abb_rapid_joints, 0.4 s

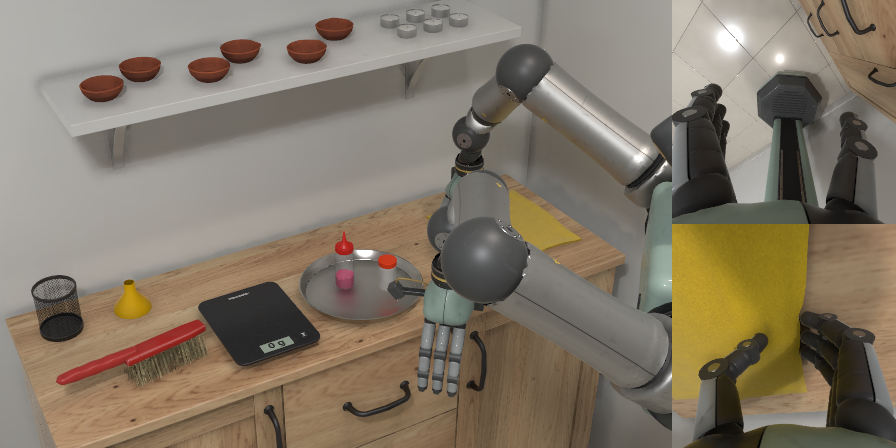R joints 126 4 130 99 43 29 125, 486 -504 819, 0 0 -100, 73 68 0, 36, tips 0 -28 145, 23 26 147, 0 27 147, -23 26 147. L joints 131 23 -109 121 -69 31 -83, 415 70 939, 0 0 -100, 0 -100 0, 126, tips 0 76 145, 23 -74 147, 0 -74 147, -23 -74 147. Torso joints 585. Camera 207 1291 1929, 26 -82 -52, -96 -29 -2
T_ROB_R: MoveAbsJ [125.7,3.6,130.2,99.2,42.9,29.1,124.7], vmax, fine, tool0;
T_ROB_R: g_MoveTo 36.5;
T_ROB_R: Set_thumb [0.0,-27.6,144.7];
T_ROB_R: Set_index [23.0,26.5,146.8];
T_ROB_R: Set_middle [0.0,26.6,146.6];
T_ROB_R: Set_ring [-23.0,26.5,146.8];
T_ROB_L: MoveAbsJ [130.9,23.2,-108.5,120.8,-69.2,31.2,-82.8], vmax, fine, tool0;
T_ROB_L: g_MoveTo 126.1;
T_ROB_L: Set_thumb [0.0,75.7,144.9];
T_ROB_L: Set_index [23.0,-74.1,146.5];
T_ROB_L: Set_middle [0.0,-74.1,146.5];
T_ROB_L: Set_ring [-23.0,-74.1,146.5];
Set_torso [585.4];

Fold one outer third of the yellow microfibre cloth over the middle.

T_ROB_R: MoveAbsJ [125.7,4.6,129.4,99.8,43.3,28.6,123.5], vmax, fine, tool0;
T_ROB_R: g_MoveTo 18.7;
T_ROB_R: Set_thumb [0.0,-15.6,143.2];
T_ROB_R: Set_index [23.0,16.0,146.0];
T_ROB_R: Set_middle [0.0,17.0,145.8];
T_ROB_R: Set_ring [-23.0,16.5,146.0];
T_ROB_L: MoveAbsJ [130.9,23.2,-108.5,120.7,-69.2,31.2,-82.8], vmax, fine, tool0;
